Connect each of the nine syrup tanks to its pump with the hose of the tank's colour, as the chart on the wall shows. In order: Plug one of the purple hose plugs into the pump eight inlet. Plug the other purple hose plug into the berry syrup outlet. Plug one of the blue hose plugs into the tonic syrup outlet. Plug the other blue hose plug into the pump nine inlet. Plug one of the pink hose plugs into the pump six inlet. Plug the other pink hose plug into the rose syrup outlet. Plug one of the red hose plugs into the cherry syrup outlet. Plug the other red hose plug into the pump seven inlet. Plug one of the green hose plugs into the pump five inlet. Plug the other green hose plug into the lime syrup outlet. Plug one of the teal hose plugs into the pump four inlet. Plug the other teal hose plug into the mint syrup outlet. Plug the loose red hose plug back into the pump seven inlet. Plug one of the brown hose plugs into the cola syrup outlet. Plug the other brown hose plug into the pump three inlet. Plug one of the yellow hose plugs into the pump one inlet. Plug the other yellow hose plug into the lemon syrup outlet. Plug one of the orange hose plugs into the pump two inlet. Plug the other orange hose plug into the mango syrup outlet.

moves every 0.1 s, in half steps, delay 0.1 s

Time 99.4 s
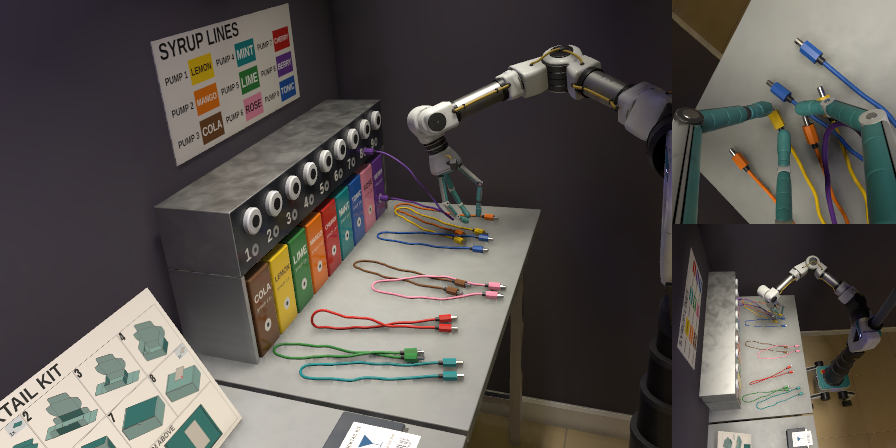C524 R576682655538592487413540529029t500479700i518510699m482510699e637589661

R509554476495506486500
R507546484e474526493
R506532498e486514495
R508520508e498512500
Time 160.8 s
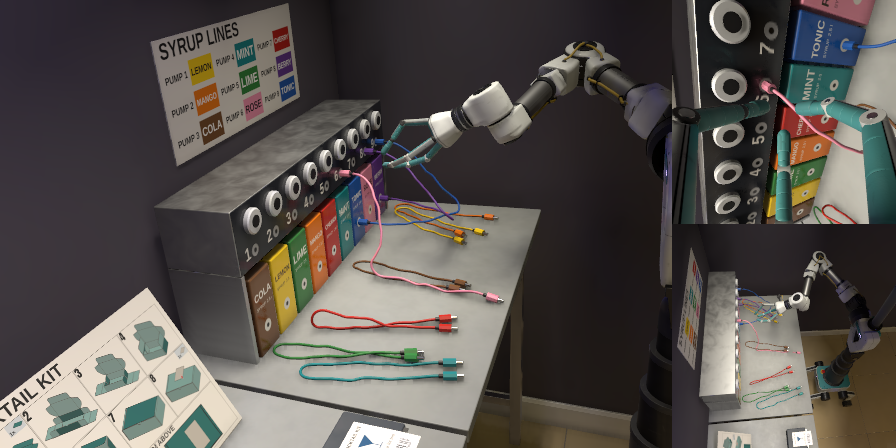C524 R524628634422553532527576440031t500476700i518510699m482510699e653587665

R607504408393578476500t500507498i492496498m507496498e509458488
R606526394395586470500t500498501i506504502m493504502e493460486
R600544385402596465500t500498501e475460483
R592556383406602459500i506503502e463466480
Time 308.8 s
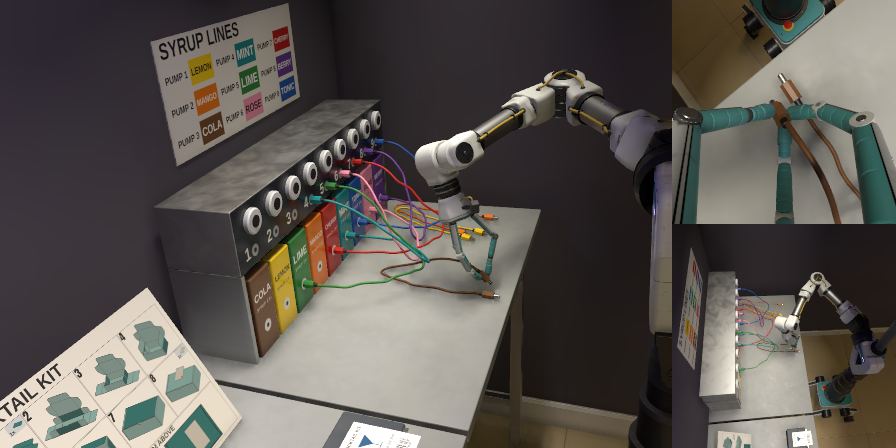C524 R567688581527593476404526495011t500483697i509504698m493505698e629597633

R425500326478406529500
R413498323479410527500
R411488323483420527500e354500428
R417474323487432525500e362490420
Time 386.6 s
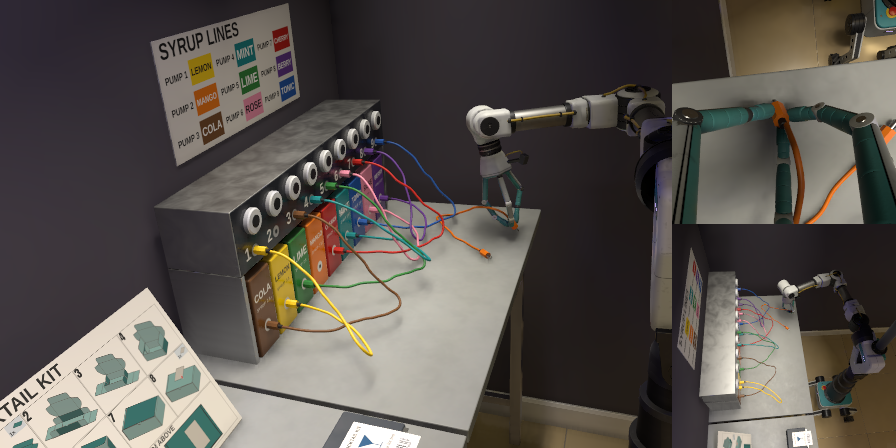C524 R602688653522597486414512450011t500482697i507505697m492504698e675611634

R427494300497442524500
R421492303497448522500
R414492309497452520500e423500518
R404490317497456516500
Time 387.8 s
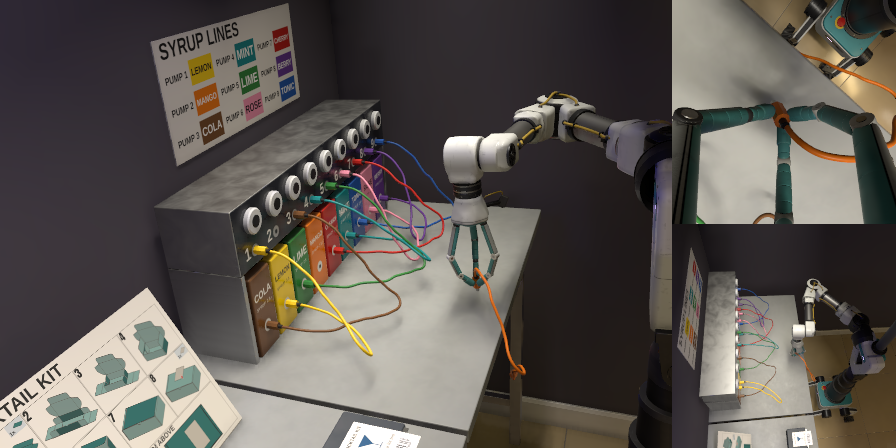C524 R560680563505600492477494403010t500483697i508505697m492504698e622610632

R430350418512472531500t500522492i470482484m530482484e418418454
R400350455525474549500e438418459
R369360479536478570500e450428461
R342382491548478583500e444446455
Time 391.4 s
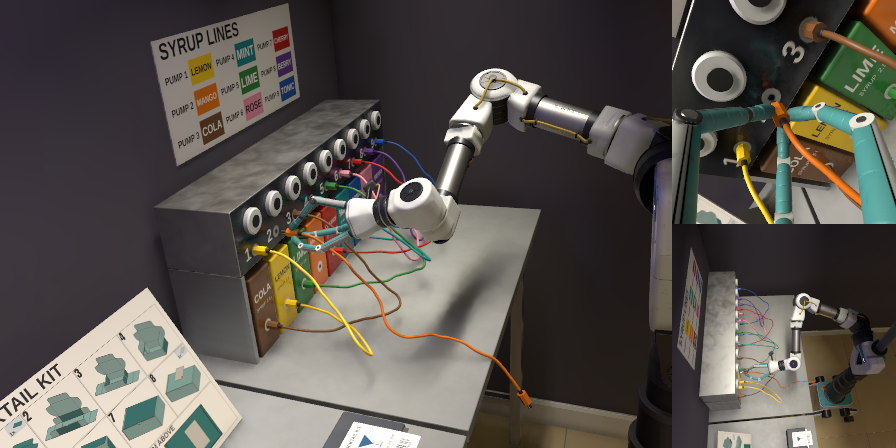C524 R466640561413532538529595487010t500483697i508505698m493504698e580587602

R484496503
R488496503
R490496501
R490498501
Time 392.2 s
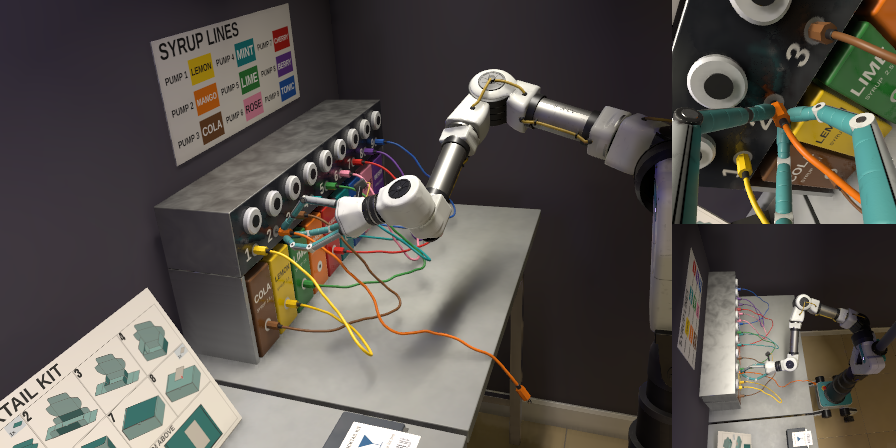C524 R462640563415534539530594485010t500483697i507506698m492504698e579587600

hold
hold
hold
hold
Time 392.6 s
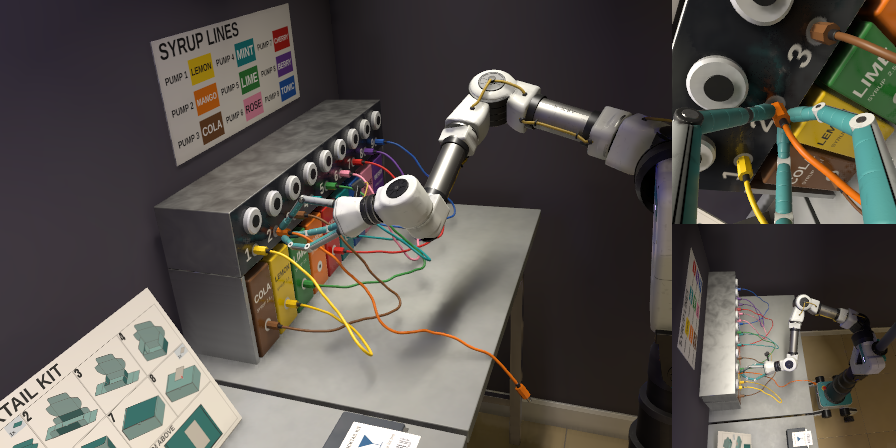C524 R461640563414534539530594485010t500483697i507506697m492504698e579587600

hold
hold
R490500505t500526490i464478478m535478480
R485500509t500531488i459476474m540476476
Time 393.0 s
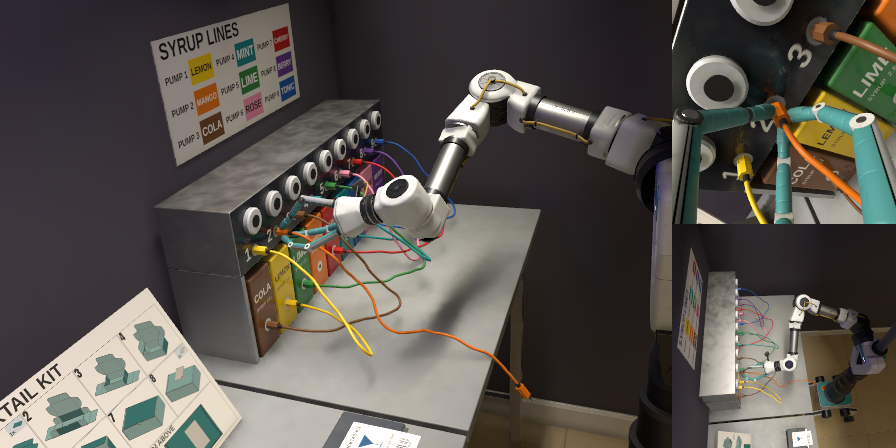C524 R461640563414534539530594485010t500483697i507506697m492504698e579587600

R481500513t500531487i459475473m541475475
R477502515m541474474
R475502517i459473473
R473502519t500531487i461474475m542475473
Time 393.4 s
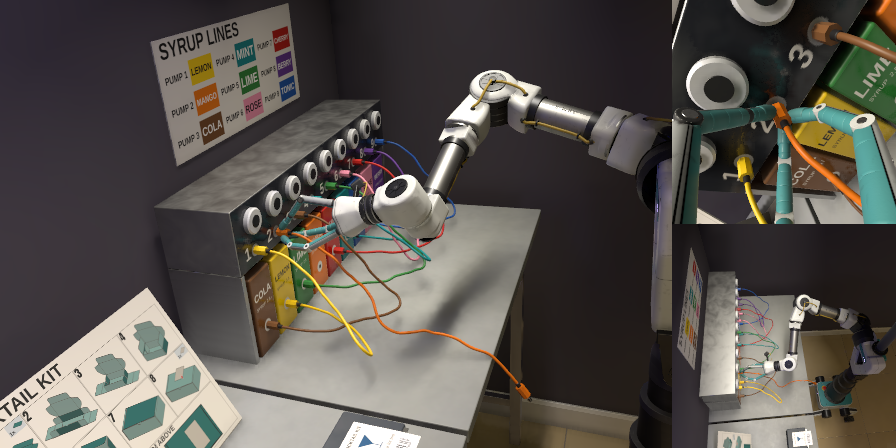C524 R460640564414534539530594485010t500485696i507507697m493505698e579588600

hold
hold
R488504507
R498502500
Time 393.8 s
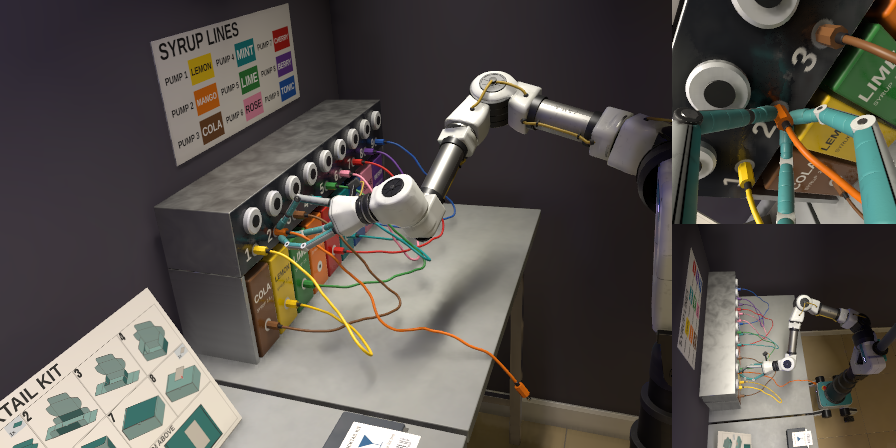C524 R458640565414533539530594486010t500486695i506508697m494507698e579588600

R502502496
R504500494
R504500494
R504500494
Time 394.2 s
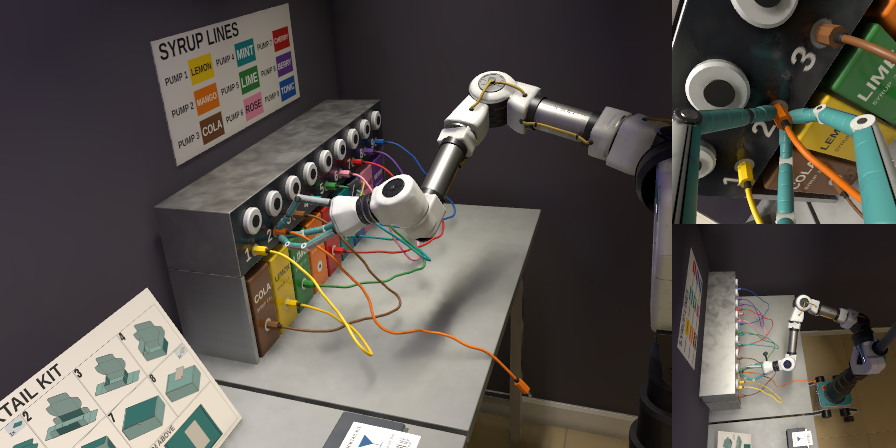C524 R459640564414533539530594485009t500485695i506507697m494506698e579588600

hold
hold
hold
hold
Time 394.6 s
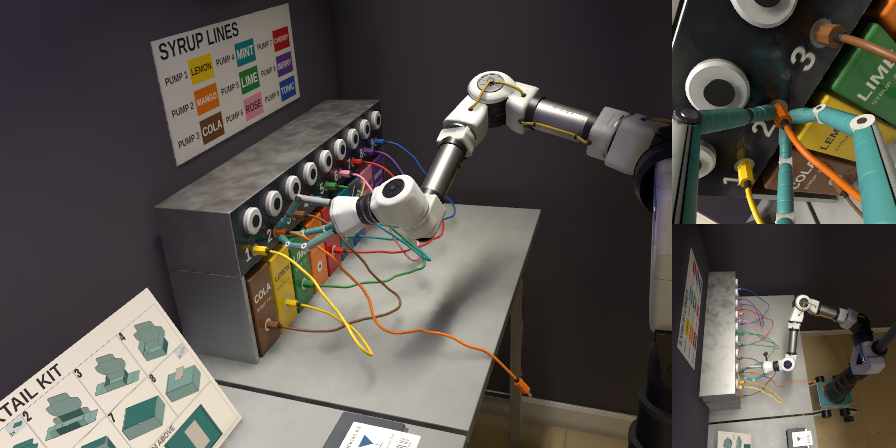C524 R459640564414533540530594485009t500485696i506507697m494506698e579588600

hold
R500498496i461475475m540475474
R500498498t500523491i469480483m532480482
Rt500508498i489493496m511493496
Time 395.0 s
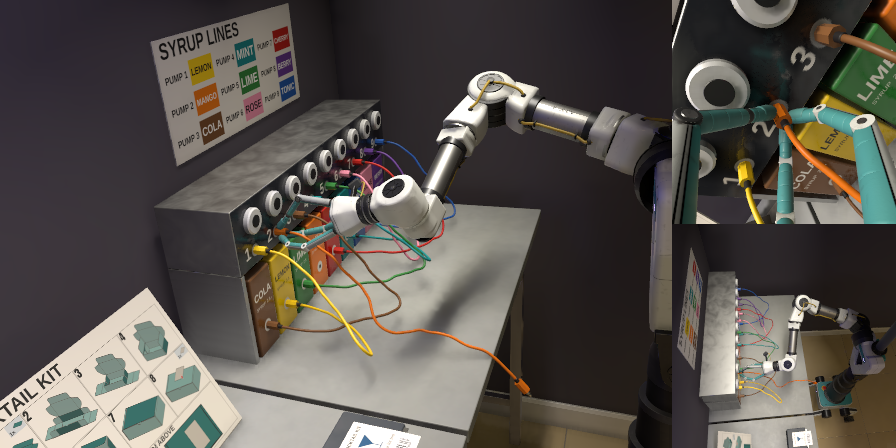C524 R459640564414533540530594485010t500485696i506507697m494506698e579588600

Rt500499500i501500500m499500500
R498498498t500499500
Rt500499500i501501500m499501500
Rt500498500i501501500m499501500
R500498498t500495501i506502500m495503500
Rt500490502i511504500m489505500e502494500
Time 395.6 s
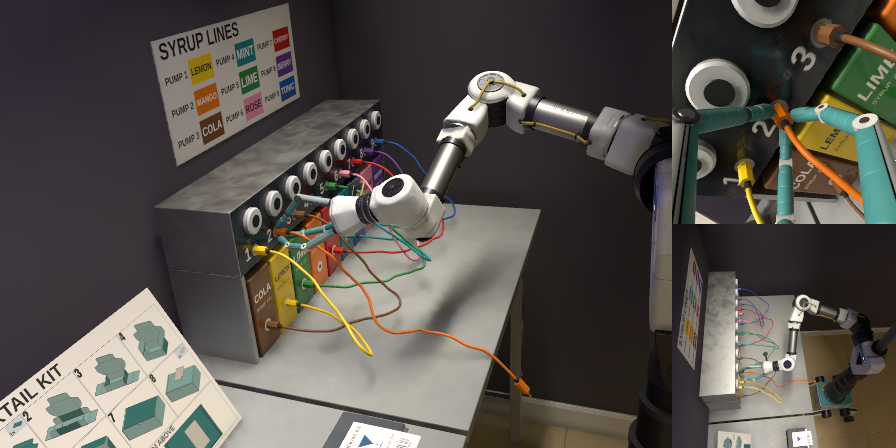C524 R459640564415534540530594485015t500482696i509509698m491508698e579588600

Rt500492503i510503501m490504501
Rt500496502m493502501
R504496496t500497502i503500501
R519490489t500496502
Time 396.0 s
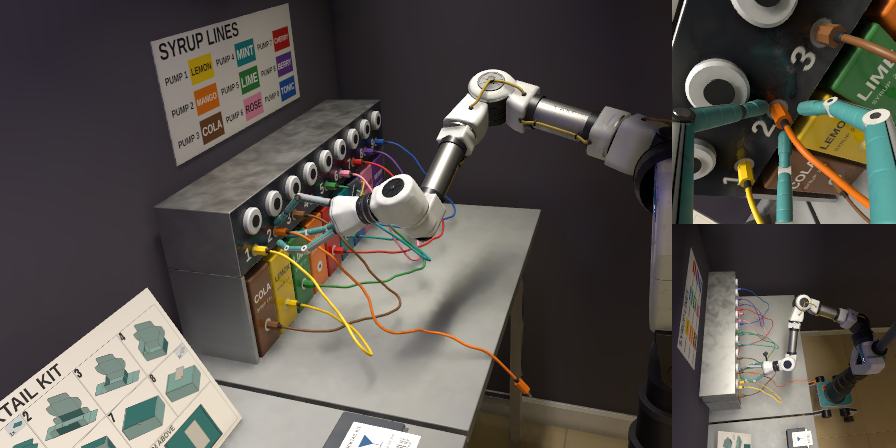C524 R459640564414534539530594485034t500475698i519512699m481512699e579587600

R539482480t500495501m499500500
R564472467
R584466457498500500500t500502500
R601460447490504499500t500505500
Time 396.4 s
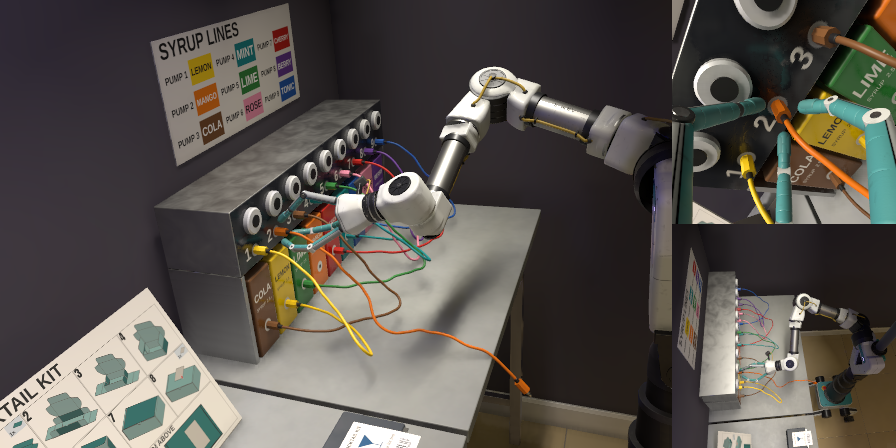C524 R463638562415534539530594485039t500470700i521512699m479512699e580585601

R617456442478508497500t500503500i498499500m502499500e529464516
R634452435461514488500t500506500i497499500m503498500
R648450428447520479500t500509498i489494497m511494497
R660460425438528471500t500502500i499499500m501499500
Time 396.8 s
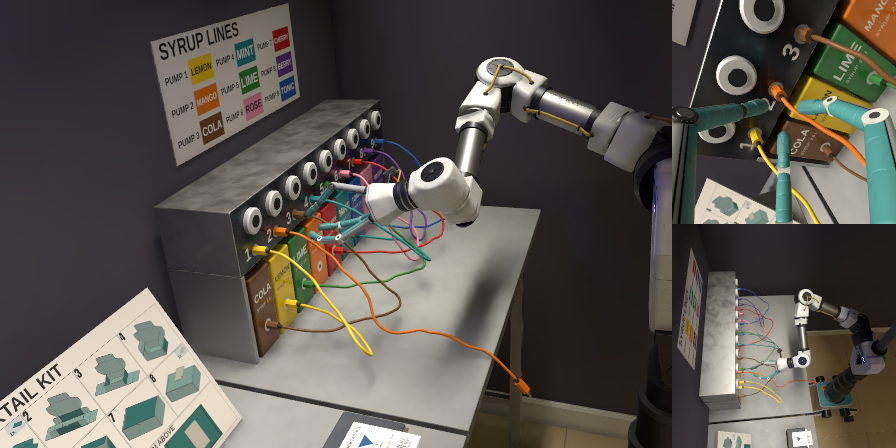C524 R477633556415537539531593479035t500474700i520511699m480512699e584580603

R664474423432532464500t500500501e532462510
R662496423430538460500t500498501e522470503
R658514424430544456500e514480501
R652534426432550452500e504494500
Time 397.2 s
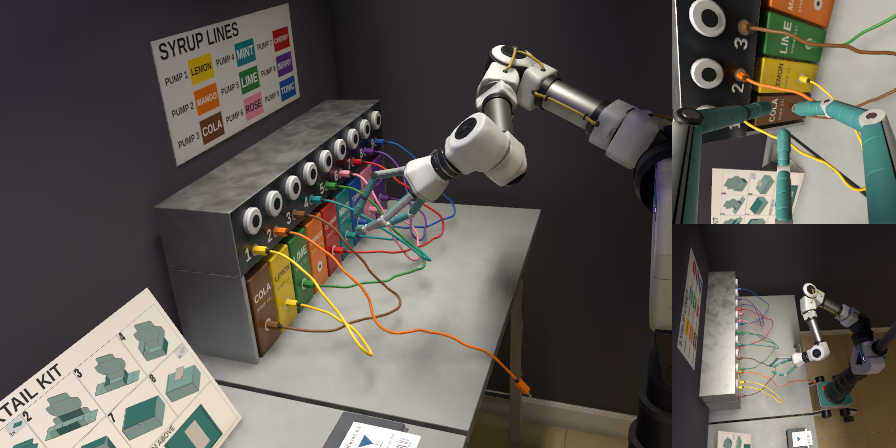C524 R505629544430563532538572442028t500479700i518510699m483510699e589574605

R646550428435554450500e500506504
R638570431437558446500e496520506
R630588435441562445500
R617612444447564443500
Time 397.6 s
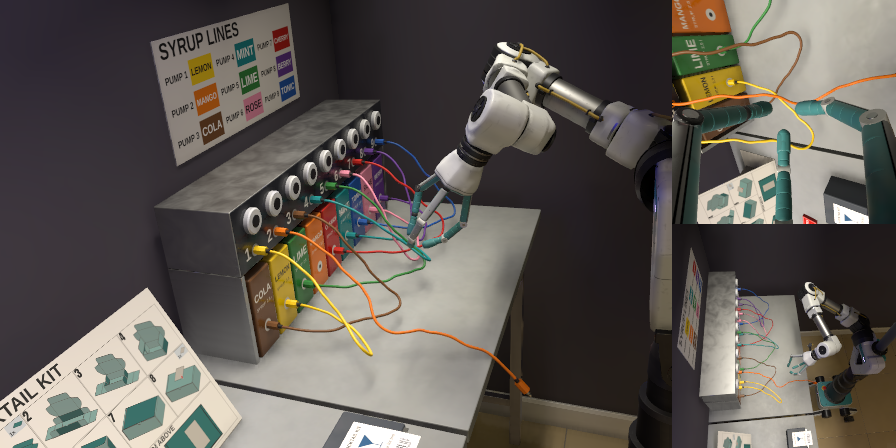C524 R529638533455587521532537413029t500479700i518510699m482510699e589574605

R605632454453566441500
R586646465461566442500
R567650476467564442500
R545636486475562447500e491598520
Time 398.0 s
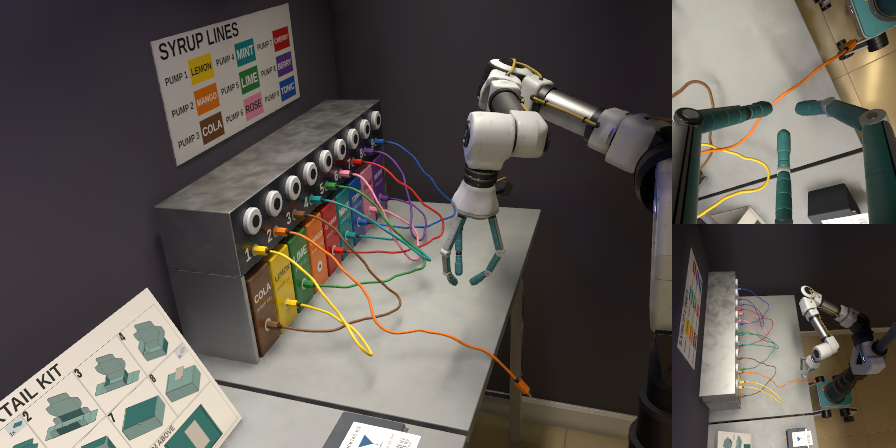C524 R548657525488599506506506400029t500479700i518510699m482510699e587584607

R527616491481560453500e495586516
R512586495490556467500e499556512
R506558496499550480500
R502532496502534492500
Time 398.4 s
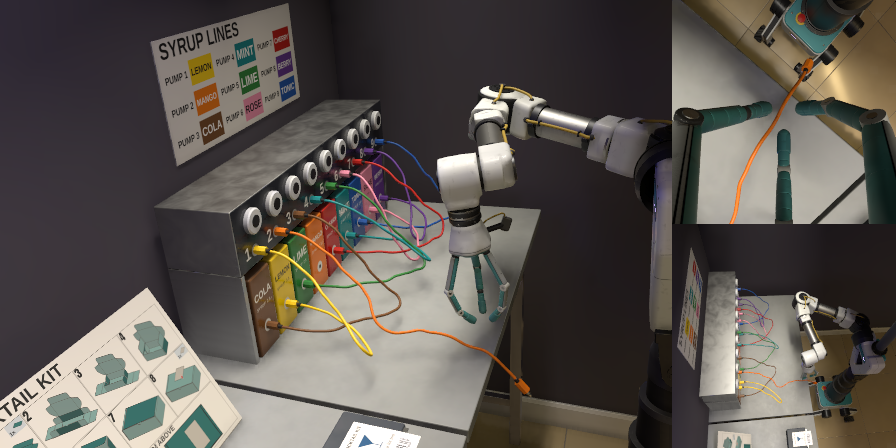C524 R556677523515599494474498403029t500479700i518510699m482510699e585598609

hold
R502504498502508500500
R502500498
hold
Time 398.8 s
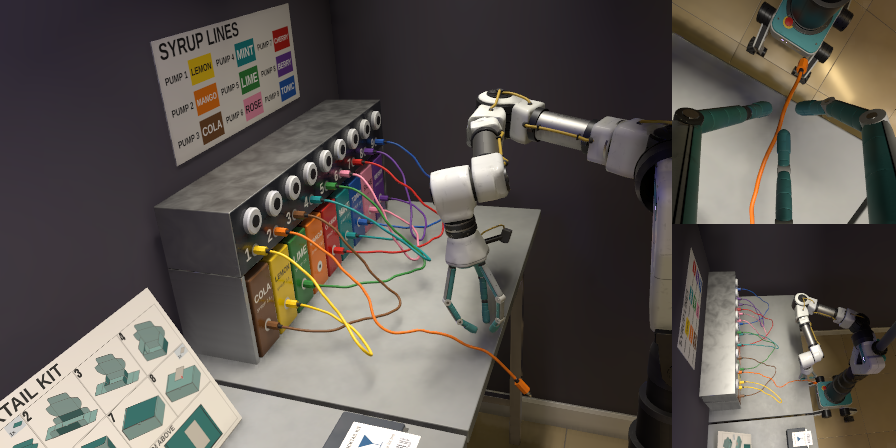C524 R556681523518598492460500408029t500479700i518510699m482510699e584599609

hold
R498520492498494500500
R497540486498486502500
R495560484496480502500
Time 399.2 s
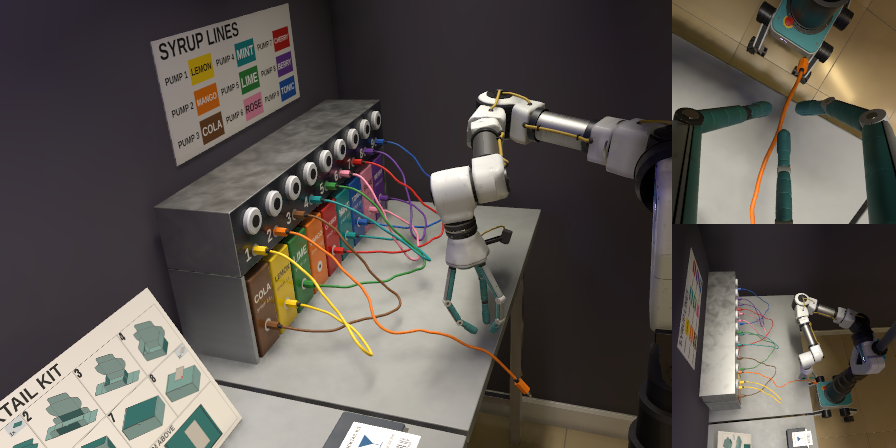C524 R556682522517598492461500408029t500479700i518510699m482510699e584599609

R495566484496478502500
R499562490
R500552494498490502500
R500538496
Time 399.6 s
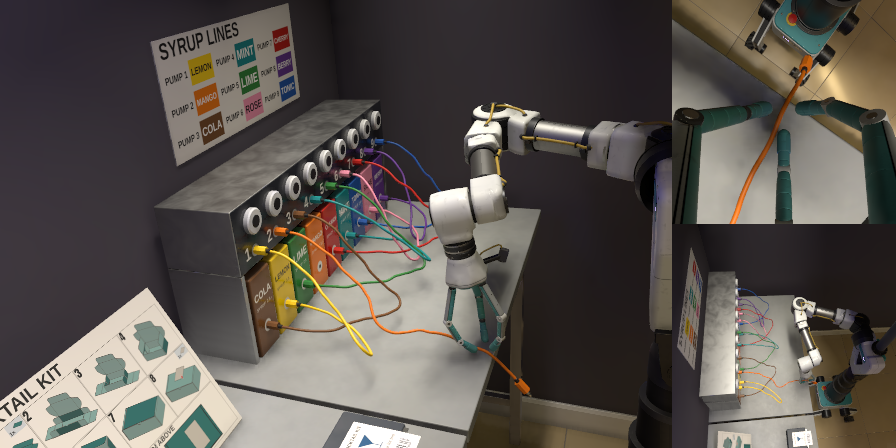C524 R555692521518598492470498405029t500479700i518510699m482510699e582606607

R500526496t500503500i498499500m502499500
Rt500505500i496498500m504498500
Rt500505500
R504504498t500505500i496498500m503499501
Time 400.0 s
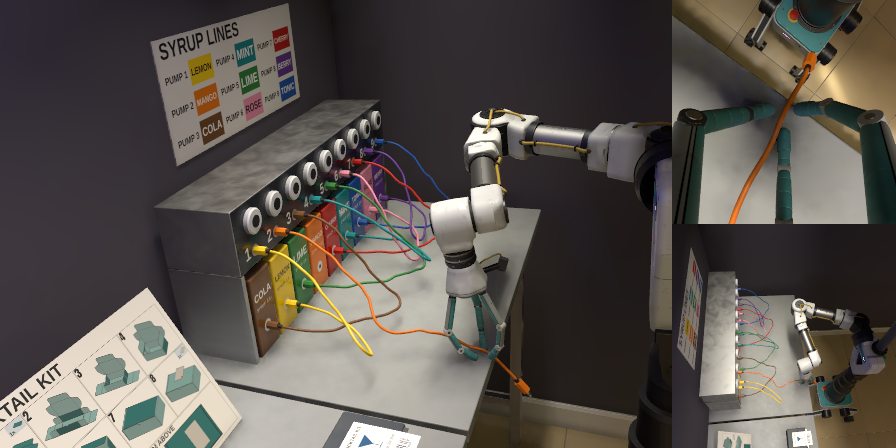C524 R555696520517598492472497404022t500483700i515509699m485509699e582609607

Rt500505500i496498500m502499501
Rt500505500i496498500m502498501
Rt500505500i496498500m502498501
Rt500505500i496498500m502498501
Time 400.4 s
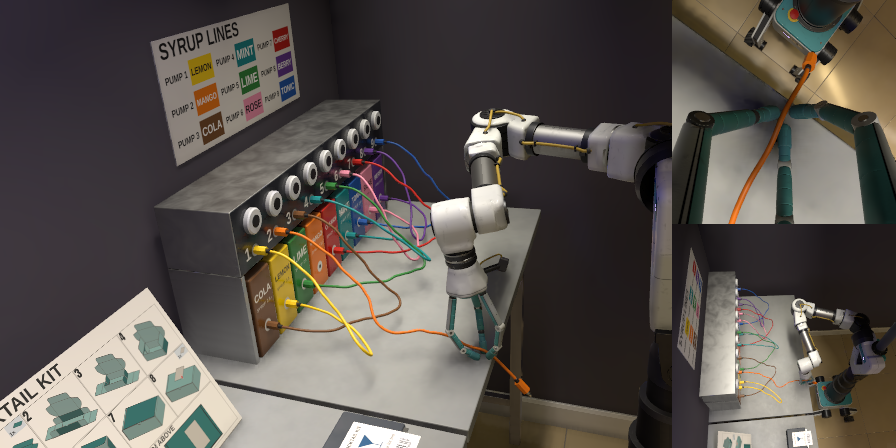C524 R555696520517598492472497404011t500489700i511506699m489507699e582610607

Rt500505500i496498500m502498501
Rt500506500i496497500m503498501
Rt500506500i495496500m503498501
Rt500507499m504497500
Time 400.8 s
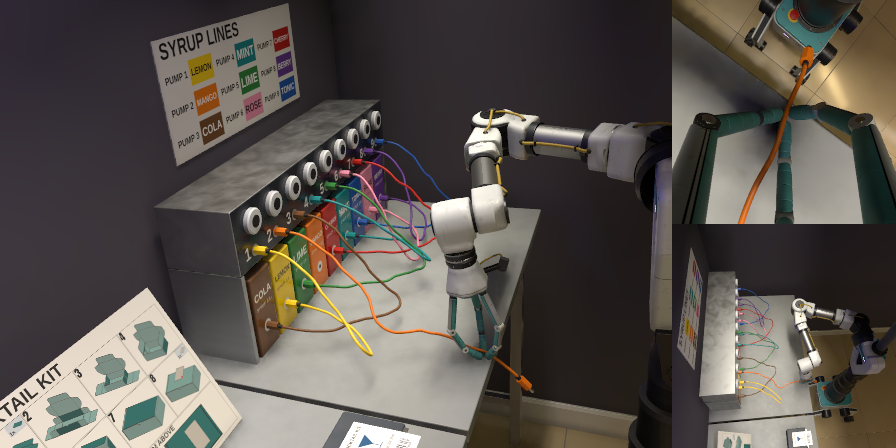C524 R555696520517598492472497404006t500493700i510507700m493505699e582610608

Rt500508499i498497499m505497500
Rt500503499m505496500
Rm505496499
Rm506495499
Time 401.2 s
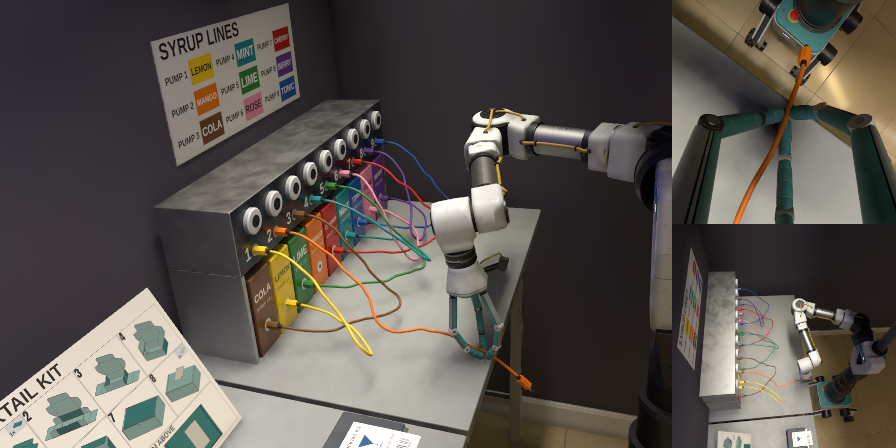C524 R555696521517598492472497404004t500494701i510507701m495504701e582609608

Rt500508497i493495497m506496497
R502504498t500514495i486490494m513492494
Rt500520492i478486490m520488489
Rt500520492i477485489m522486489
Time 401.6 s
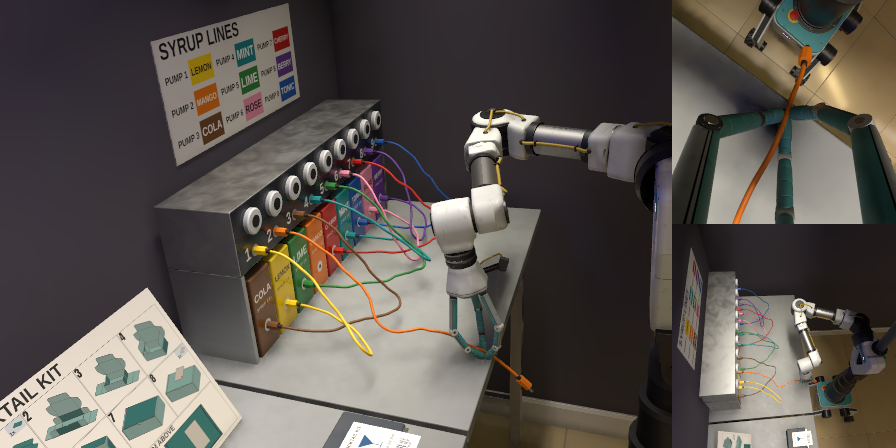C524 R555696520517598492472497404001t500495700i509507700m497503700e582610607

hold
R500504498t500519492
hold
R500500498
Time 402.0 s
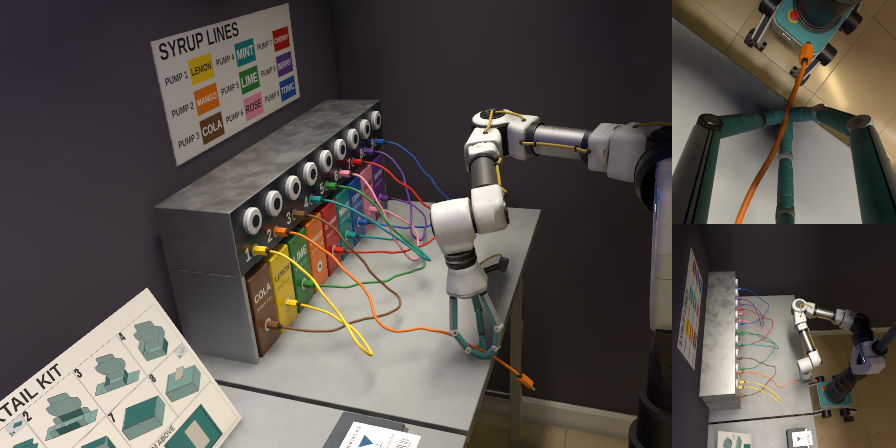C524 R555696520517598492472497404000t500496700i507506700m498504699e582610607

R500494498
R490484497
R478474497
R456470496t500516494i483488492m517487491
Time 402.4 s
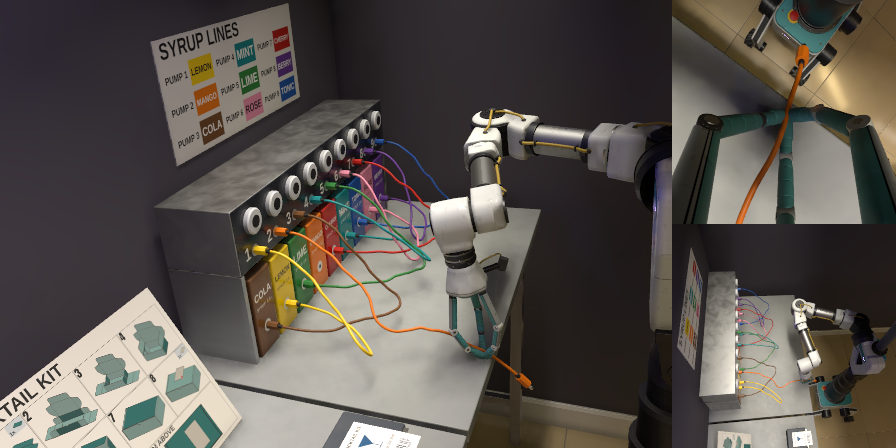C524 R555695520517598492471497404000t500496699i506506700m498504699e582610607

R436472495t500511496i489491495m511491495
R416480495t500510497i492492496m509492496e472486468
R402486495i491492496
R394492494
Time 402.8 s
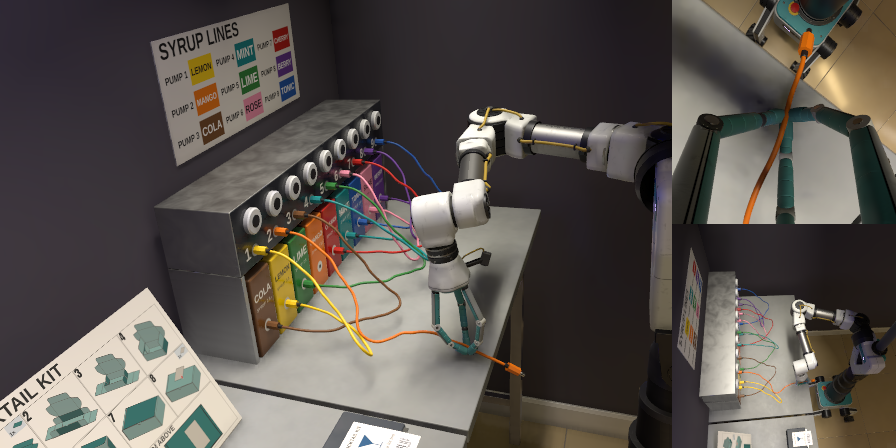C524 R547692520518598492471497404000t500496700i507506700m497504700e579608604

R390496494
R388502494
R390506494
R398510494
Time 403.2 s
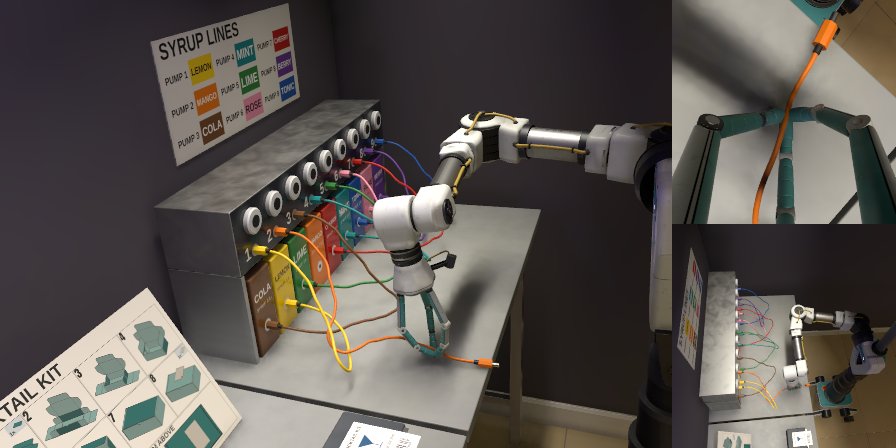C524 R528691519518598492472497404000t500496700i507507700m497504700e573608597

R408514495e465510446
R424518496
R442520497
R464516496
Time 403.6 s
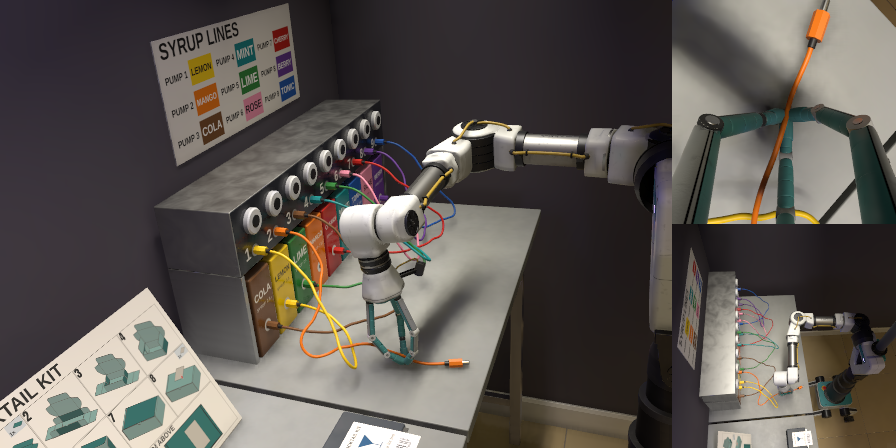C524 R514693519518598492472497404000t500496700i507507700m497504700e567609588

hold
hold
hold
hold
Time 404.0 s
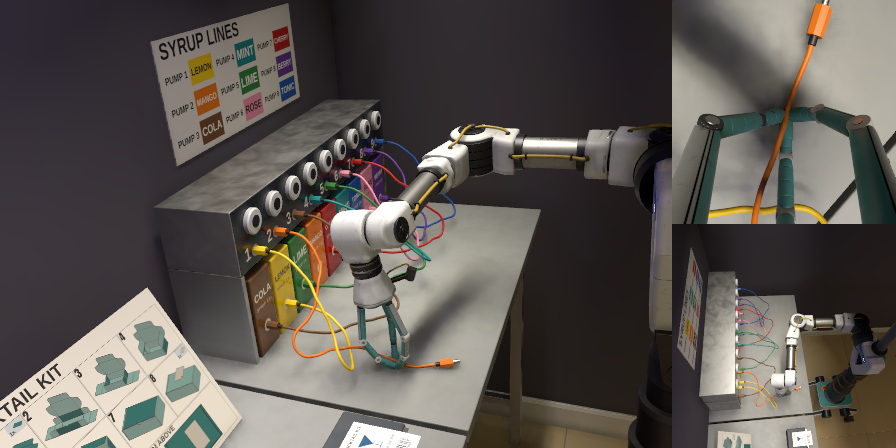C524 R510695518518598492472497404000t500496700i507507700m497504700e566611585

hold
Rt500510496
Rt500502498i497496497m502496497
Rt500487499i509503499m488504499
Rt500478500i517507500m479509500
Rt500478500i517508501m479511501
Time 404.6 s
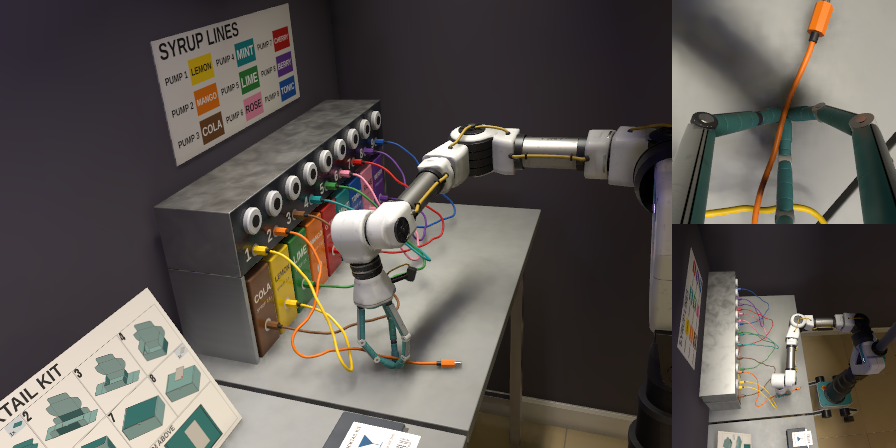C524 R510695518517598492471497404003t500493699i508506699m496504699e566611585

Rt500488500m488507500
Rt500497500i503502500m494504500
R500500498m496502501
R500496498
